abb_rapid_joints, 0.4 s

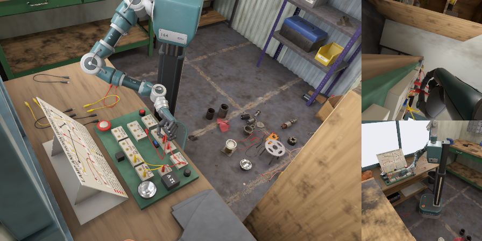R joints 46 26 -96 109 -32 -57 16, 492 94 851, 91 -12 -40, 15 99 4, 0, tips 17 36 106, 20 56 107, 6 45 63, -10 43 56, -22 42 51. Torso joints 723. Base. Camera 1211 182 1791, -67 -3 -74, -19 97 14
MoveAbsJ [45.9,26.4,-96.1,109.2,-31.9,-56.5,16.2], vmax, fine, tool0;
g_MoveTo 0.0;
Set_thumb [16.6,36.2,106.1];
Set_index [20.4,55.8,107.5];
Set_middle [6.5,45.3,63.0];
Set_ring [-9.8,42.6,56.1];
Set_little [-22.2,41.6,51.1];
Set_torso [723.0];
Set_base [0.0,0.0,0.0];

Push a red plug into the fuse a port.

MoveAbsJ [45.8,26.0,-96.1,108.8,-32.0,-56.6,16.2], vmax, fine, tool0;
Set_thumb [18.9,46.6,100.4];
Set_index [20.8,46.7,102.2];
Set_middle [6.5,45.4,63.0];
Set_ring [-9.8,42.7,55.9];
Set_little [-21.9,41.6,51.0];
